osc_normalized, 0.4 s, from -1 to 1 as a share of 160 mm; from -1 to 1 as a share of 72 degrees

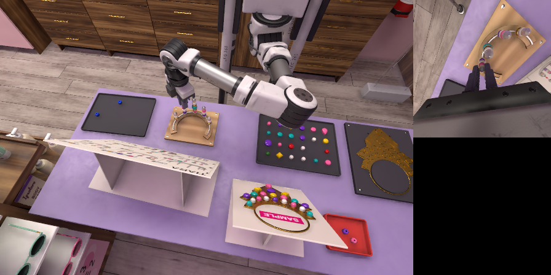R 500 -265 86, 0 0 -100, 69 72 0, 13. Base. Camera 975 -77 714, -48 -10 -87, -19 98 -1

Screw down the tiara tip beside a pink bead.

[0.000, 0.000, 0.000, -0.001, 0.000, -0.513, 0.49, 0.000, 0.000, 0.000]
